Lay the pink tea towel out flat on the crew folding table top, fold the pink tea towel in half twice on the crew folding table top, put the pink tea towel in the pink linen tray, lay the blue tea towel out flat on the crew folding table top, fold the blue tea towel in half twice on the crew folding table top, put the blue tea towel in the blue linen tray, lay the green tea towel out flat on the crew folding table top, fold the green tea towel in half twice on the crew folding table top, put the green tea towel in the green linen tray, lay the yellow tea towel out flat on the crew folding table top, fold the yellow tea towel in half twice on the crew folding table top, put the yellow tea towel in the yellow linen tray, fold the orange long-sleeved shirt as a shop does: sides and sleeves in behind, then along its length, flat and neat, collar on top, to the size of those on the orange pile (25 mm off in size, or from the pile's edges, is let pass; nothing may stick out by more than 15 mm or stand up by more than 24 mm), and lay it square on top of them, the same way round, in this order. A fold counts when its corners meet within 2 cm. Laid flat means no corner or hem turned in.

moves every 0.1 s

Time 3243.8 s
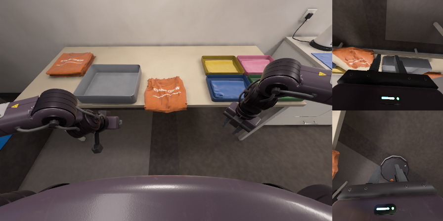C555 R571620313500600500565500424040e624533268 L441620321500587550400500500038e372545263 E500555

hold
hold
hold
hold
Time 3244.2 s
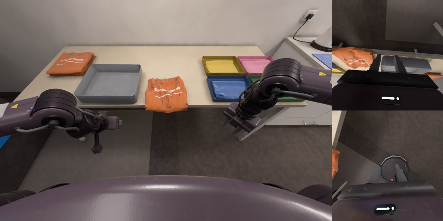C555 R571620312501600500565500424040e625533267 L441620321500587550400500500038e373545262 E500555

hold
hold
hold
hold
R498501500501501501500 L501501500500499499500
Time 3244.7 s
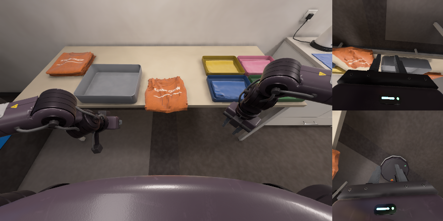C555 R571620312501600500565499424040e625533267 L441620321500587550400500500038e373545262 E500555

R496502502503502501503 L502502501501497497503
R492503505506503502500 L504503502502493493500
R487503506508504504506 L507503503503490490506
R485504507509505505500 L509503505503489489500
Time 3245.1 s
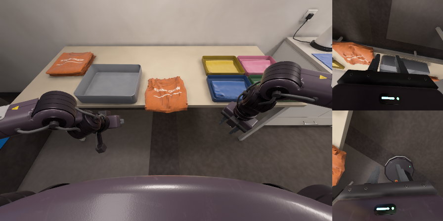C555 R568621314498600506562506422046e626534266 L442621322503586552401508492043e372546261 E500555

R485504509510506505500 L510504505503489488503
R485504510511506505500 L510504506503488487500
R485504510511506505505e502510497 L509504506503488487503
R485504509511506505500e501510499 L510504506504488487500
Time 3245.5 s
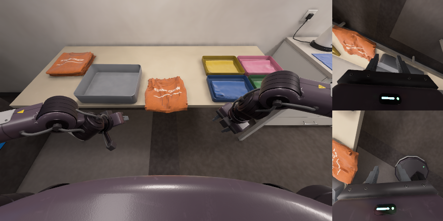C555 R561622319492597524553524419051e627537265 L447622325509582557408529474050e372548260 E500555

R485504509511506505500e500507500 L510504505503488488503
R485505509511506505500e500508501 L510504505503488488500
R485505510510506505505e500510503 L510503505504488487500
R484504509510506505500 L509503505504488487500
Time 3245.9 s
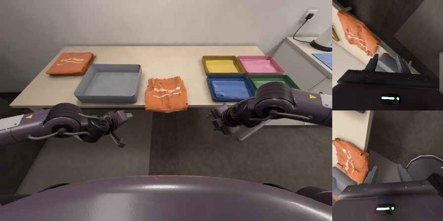C555 R554624324488591539543540419056e627541265 L452624328513576563421547460053e372550260 E500555

R484503508511506505503 L509503505503488488505
R485503508511506504500 L509503506503489488500
R486504509511506504503 L510504506503489487503
R485504509511506505500 L509504505503488487500
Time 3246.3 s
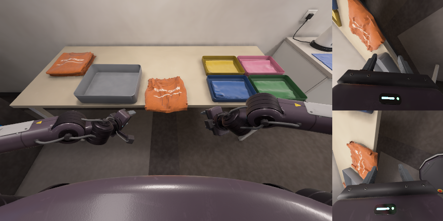C555 R547625328487583555532556424062e626543269 L456625331515571569440562449061e372552261 E500555

R485504509510505505500 L509503505504488487503
R486504509510505505500 L508502505504488488500
R485503509511506505505 L508503506503488488503
R485503509511506505500e497516507 L509504506503488487500
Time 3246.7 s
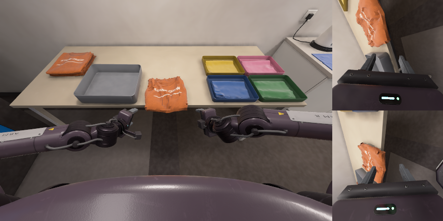C555 R542627332486574566523568430067e624547274 L459626333514565574460573444067e374556264 E500555

R486504509511505505500e497518505 L509504506504489488503
R488504508510505505500 L508505506504490489500
R488504508509505504506 L508506505504491490503
R488508509509504503500 L508509507505493492500
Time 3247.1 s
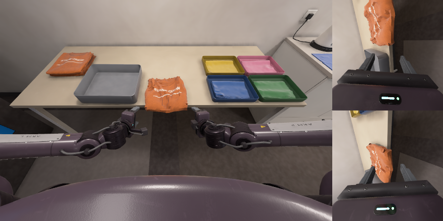C555 R535628337488561579511579440073e620552280 L463628337512558580485581443073e377561272 E500555

R490514512509502502500e464502546 L509514510506496495500
R491516514510501502503e462516539 L510517513508497496504e522527524
R490522514511501503500e461534531 L512522514510498497500e525539518
R488527514512500502504e461546522 L513527514512499498503e528543513
